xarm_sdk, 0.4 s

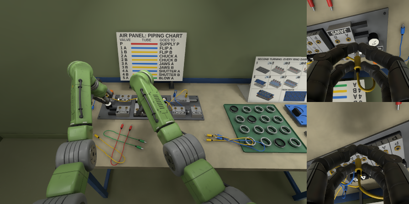R 640 19 132, 23 -11 -97, 42 91 0, 0, tips 19 -7 146, 18 5 146, -18 13 147, -18 -11 147. L 683 257 177, 35 -10 -93, 26 97 0, 0, tips 18 7 146, 18 -6 146, -18 -12 147, -18 12 147. Base. Head 0 46. Camera 115 2 741, 70 0 -72, 0 -100 0
right.set_servo_cartesian([639.9, 18.8, 131.9, -179.7, 14.6, 155.3])
right.set_gripper_position(0)
right.move_thumb(18.5, -7.3, 146.1)
right.move_index(18.4, 5.3, 145.8)
right.move_middle(-18.4, 12.9, 146.9)
right.move_ring(-18.4, -11.5, 147.3)
left.set_servo_cartesian([683.2, 256.6, 176.8, -179.9, 21.2, 164.9])
left.set_gripper_position(0)
left.move_thumb(18.4, 6.7, 145.7)
left.move_index(18.4, -5.9, 146.0)
left.move_middle(-18.4, -12.0, 147.0)
left.move_ring(-18.4, 11.9, 147.2)
base.move(0.0, 0.0, 0.0)
head.move(0.0, 45.7)

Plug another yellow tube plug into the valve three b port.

right.set_servo_cartesian([639.9, 18.8, 132.1, -179.7, 14.7, 155.3])
right.move_thumb(18.5, -4.2, 145.0)
right.move_index(18.4, -0.3, 143.3)
right.move_middle(-18.4, 4.1, 143.8)
right.move_ring(-18.4, -3.0, 143.5)
left.set_servo_cartesian([683.3, 256.6, 177.0, -179.9, 21.2, 164.9])
left.move_thumb(18.4, 3.7, 145.0)
left.move_index(18.4, -1.5, 144.1)
left.move_middle(-18.4, -3.8, 143.9)
left.move_ring(-18.4, 2.1, 143.3)
base.move(13.3, 0.0, 0.0)
